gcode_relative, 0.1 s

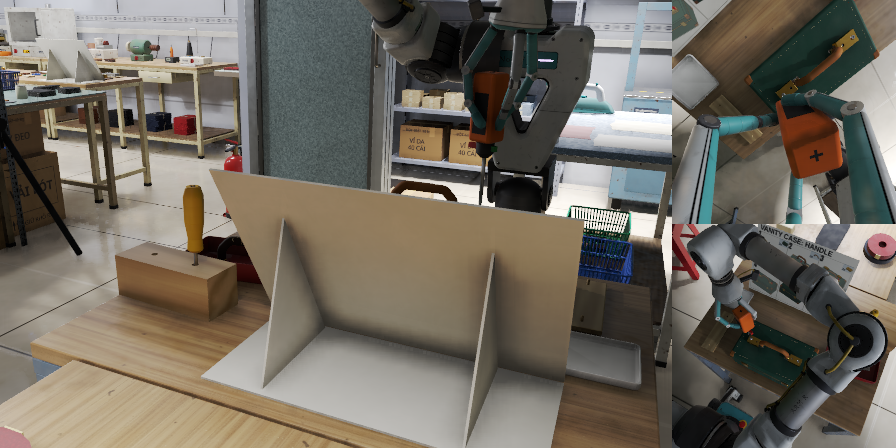R 392 22 1061, -4 -10 -99, -91 -40 8, 31, tips 0 -11 195, 27 -13 194, -4 25 196. Camera 1371 243 1222, -84 -43 -32, -46 89 1

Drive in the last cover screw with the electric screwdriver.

G91 G1 X0.0 Y0.0 Z0.0 A0.0 B0.0 C0.0 S16.5
